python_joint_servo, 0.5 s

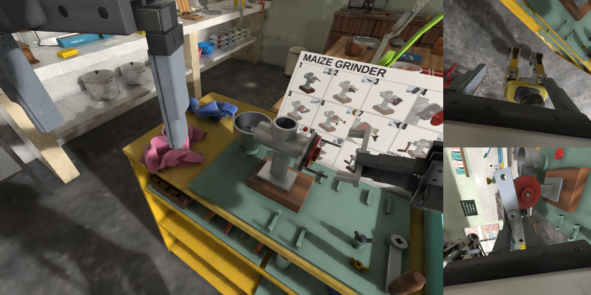R joints 97 85 -115 121 -12 28 -18, 408 -181 206, 39 89 -26, 10 -32 -94, 21. L joints 114 38 -61 122 -47 113 -82, 245 134 369, 0 0 -100, 0 -100 0, 110. Torso joints 430. Base. Camera 122 15 470, 73 13 -67, 18 -98 0
right.servo_j([1.694, 1.483, -2.006, 2.114, -0.204, 0.490, -0.310])
right.gripper.move(0.021)
left.servo_j([1.990, 0.670, -1.059, 2.137, -0.821, 1.972, -1.424])
left.gripper.move(0.110)
torso.move(0.430)
base.move(0.000, 0.000, 0.000)

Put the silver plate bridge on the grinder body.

right.servo_j([1.395, 1.413, -2.002, 1.933, 0.431, 0.730, -0.876])
right.gripper.move(0.001)
left.servo_j([1.990, 0.670, -1.060, 2.138, -0.820, 1.972, -1.423])
